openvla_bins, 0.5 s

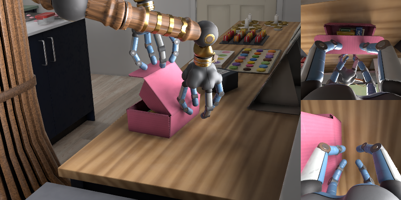R 171 28 1489, 1 83 56, 29 54 -79, 53, tips 0 -37 179, 37 0 178, 0 36 178, -35 1 179. L 26 -135 1512, 21 94 25, -27 -18 94, 80, tips 0 50 179, 50 0 179, 0 -50 179, -50 0 179. Base. Camera 1411, -5 -94 -34

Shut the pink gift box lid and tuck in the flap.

128 128 128 128 128 128 70 128 128 128 128 128 128 128 128 128 127 126 129 123 146 138 107 143 90 105 128 128 129 128 128 128 128 128 128 128 128 128 128 128 128
